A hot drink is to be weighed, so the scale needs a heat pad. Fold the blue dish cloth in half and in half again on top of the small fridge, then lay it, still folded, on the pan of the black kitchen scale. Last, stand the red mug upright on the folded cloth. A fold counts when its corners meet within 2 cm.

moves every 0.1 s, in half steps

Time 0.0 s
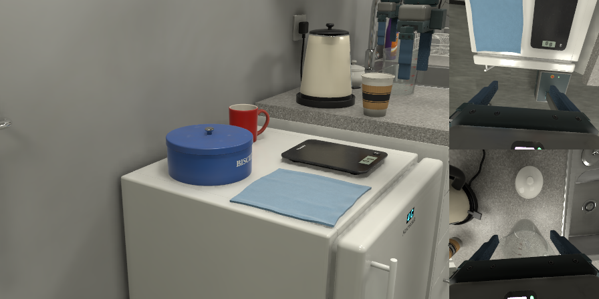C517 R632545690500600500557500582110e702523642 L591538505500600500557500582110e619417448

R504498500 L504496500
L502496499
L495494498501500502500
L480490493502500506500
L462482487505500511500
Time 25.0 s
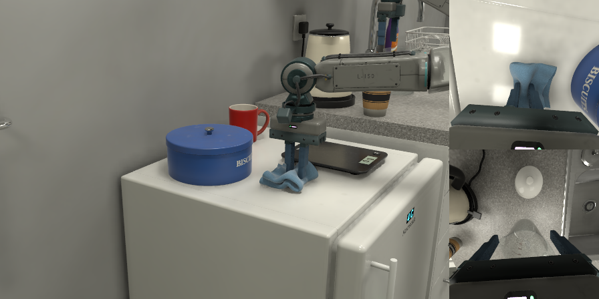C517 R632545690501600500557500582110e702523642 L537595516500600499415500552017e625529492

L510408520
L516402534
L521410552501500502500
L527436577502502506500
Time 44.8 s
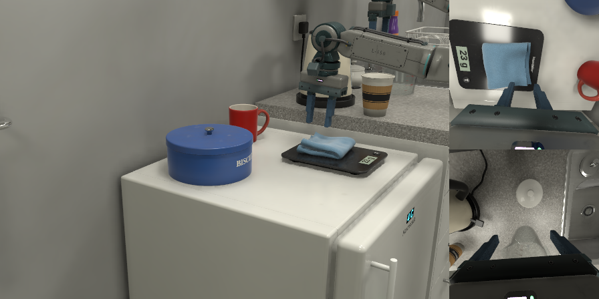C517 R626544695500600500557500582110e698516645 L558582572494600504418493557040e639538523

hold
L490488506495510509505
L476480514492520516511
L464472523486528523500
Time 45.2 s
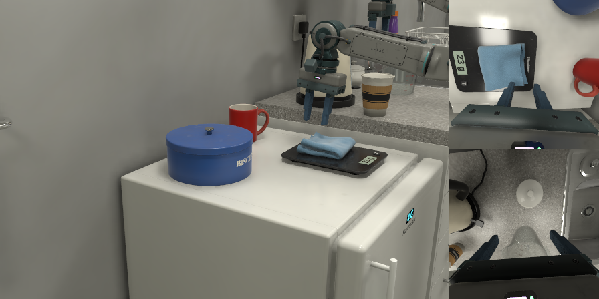C517 R626544695500600500557500582110e698516645 L555580573489599502422490562048e639537524

L462472524485530526517
L461472527485532526500
L460470525485532528506
L460470525485532528500
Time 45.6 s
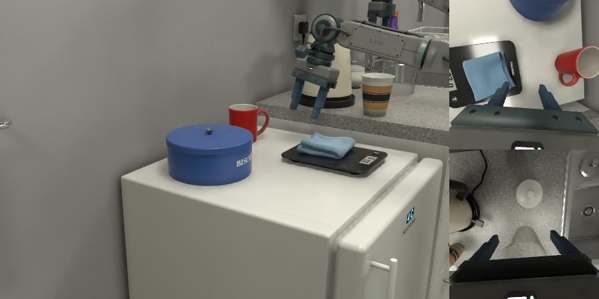C517 R626544695500600500557500582110e698516645 L548576578473596497438485577063e639535530

L462470524485532526506
L461470527485532526500
L461470527485532526506
L459470527485532528500
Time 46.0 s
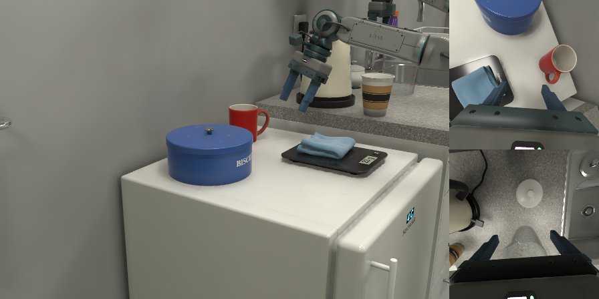C517 R626544695500600500557500582110e698516645 L541571582458591494456485588075e639533535

L461470527485534528506
L461468527485534528500
L461468527485532526505
L461468527485532526500
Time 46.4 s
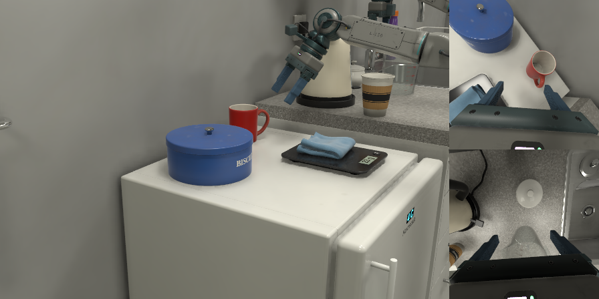C517 R626544695500600500557500582110e698516645 L534567587444583496476488596086e640532538

L462468528486532525506
L463468530486532525500
L463468530487532527506
L465468530485532528500
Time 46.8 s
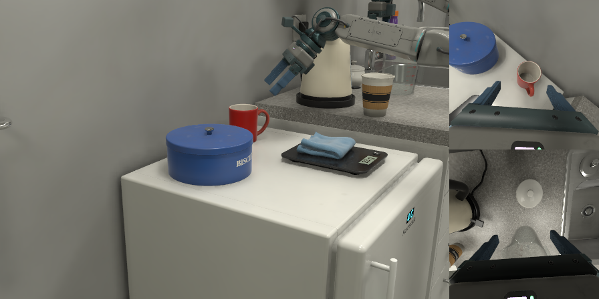C517 R626544695500600500557500582110e698516645 L527562593432573502497494600098e639531540

L468470526486530525500
L479478517490520517500
hold
L498494501
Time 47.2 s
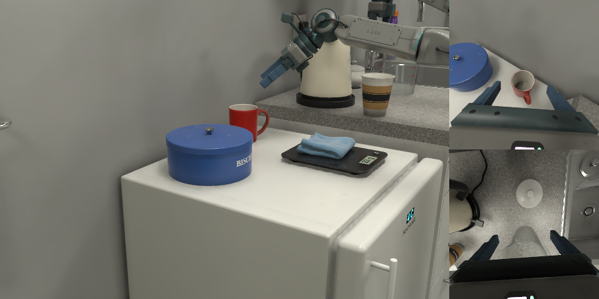C517 R626544695500600500557500582110e698517645 L523559596426567506508500600098e639530540

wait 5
L503496497
hold
hold
hold
L502498499
R502508499e497504503 L502506499e494504502
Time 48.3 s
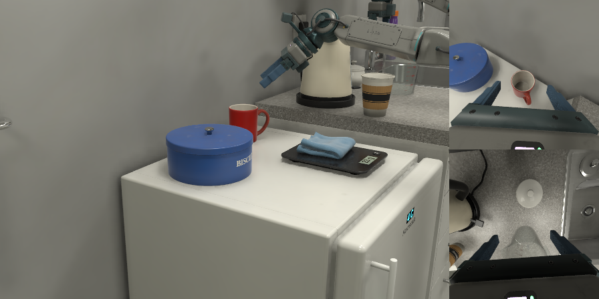C517 R626544695500600500557500582110e698517645 L523559596426567506508500600098e639530540

R502524499e497522503 L502522499e494522502
R502544499e497540503 L502542499e494540502
R502554499e496550502 L502554499e496550502
R502554499e496550502 L500554500e496550502
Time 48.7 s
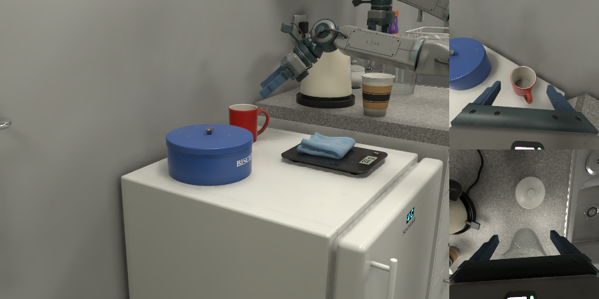C517 R626552695500600500557500582110e698523645 L523566596426567506508500600098e639536540

R502542499e496542502 L502544499e496544502
R503524497 Le496526502
L503506497
hold
